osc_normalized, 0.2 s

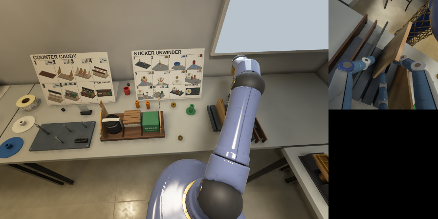R 467 -273 95, -64 -5 -77, -3 100 -4, 44, tips 0 -30 147, 26 15 147, -26 15 147. Base. Camera 14 147 743, 60 -3 -80, -5 -100 0

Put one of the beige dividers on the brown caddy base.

[0.008, 0.005, -0.001, -0.001, 0.016, 0.013, 0.50, 0.000, 0.030, 0.000, -0.023, -0.019, 0.000, 0.021, -0.012, 0.001, 0.000, 0.000, 0.000]
